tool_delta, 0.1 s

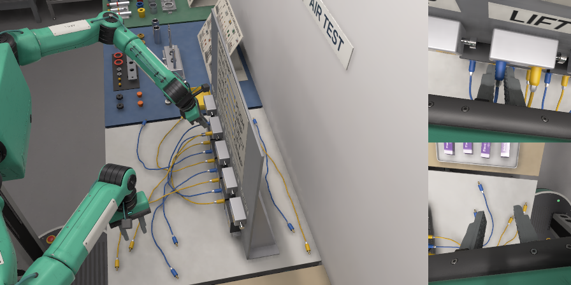R -219 1022 555, 8 99 -15, -90 0 -44, 40. L -35 1163 1108, 47 88 9, 18 0 -98, 14. Base. Camera 1355, 0 76 65, 100 0 0

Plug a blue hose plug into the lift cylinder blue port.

R500501500 L498502499500500500515
